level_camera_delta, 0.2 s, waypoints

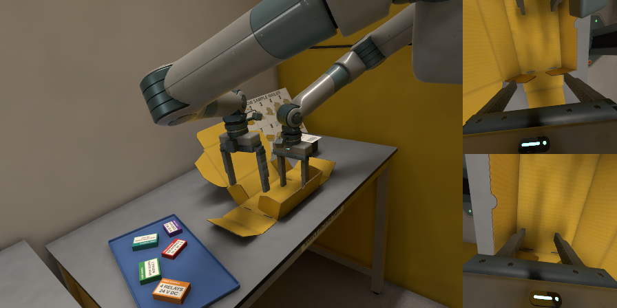R 155 569 1020, 0 100 0, -73 0 68, 78. L -3 480 900, 8 99 -7, 73 -11 -68, 128. Base. Camera 584, -5 38 92, 99 12 0

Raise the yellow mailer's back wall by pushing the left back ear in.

R502518500500500500499 L514509486498500499500 B500500500
